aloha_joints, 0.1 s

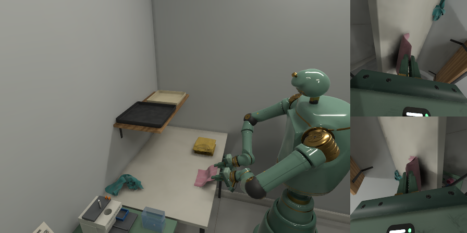R joints 65 14 -119 92 20 -98 59, 498 -52 73, 90 0 -44, -44 0 -90, 3. L joints 59 26 -111 97 0 -80 48, 496 69 73, 88 -17 -44, 44 0 90, 4. Torso joints 392. Base. Camera 374 1133 1010, 29 -85 -43, -95 -31 -3
[1.025, 0.446, -1.929, 1.689, 0.003, -1.395, 0.835, 0.04, 1.131, 0.243, -2.073, 1.601, 0.349, -1.704, 1.035, 0.03, 0.392, 0.000, 0.000, 0.000]

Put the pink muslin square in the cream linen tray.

[1.084, 0.463, -1.906, 1.725, 0.089, -1.366, 0.774, 0.05, 1.203, 0.258, -2.061, 1.637, 0.419, -1.666, 0.992, 0.04, 0.391, 0.000, 0.000, 0.000]
